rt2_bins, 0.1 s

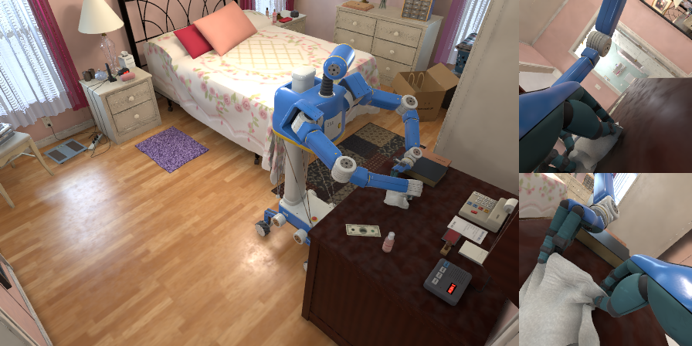R 627 20 867, -12 18 -98, -1 98 18, 0, tips 16 40 123, 21 56 125, 5 55 124. L 515 19 867, 12 -64 -76, 3 77 -64, 0, tips 13 -39 125, 17 -52 126, 6 -45 62. Base. Camera 1011 -1387 2121, -55 51 -66, 69 72 -2

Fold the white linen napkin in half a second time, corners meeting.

0 128 129 128 126 128 127 255 128 128 128 128 128 128 128 128 128 128 128 128 128 128 128 255 128 128 128 128 128 128 128 128 128 128 128 128
